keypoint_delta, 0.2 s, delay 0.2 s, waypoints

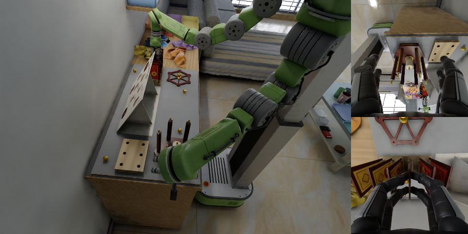R -77 674 1146, 0 100 0, -6 0 -100, 0, tips 19 -5 146, 18 8 146, -18 7 146, -18 -6 146. L 49 609 315, 4 91 42, -99 0 11, 126, tips 18 74 147, 18 -74 147, -18 -74 147, -18 74 147. Base. Camera 1645, 6 74 67, 100 -8 0

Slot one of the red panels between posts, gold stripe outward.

R509470501501500500501500500t500532478i500456464m500459467r500541467 L500500501t500500500i500500500m500500500r500500500 B500501500
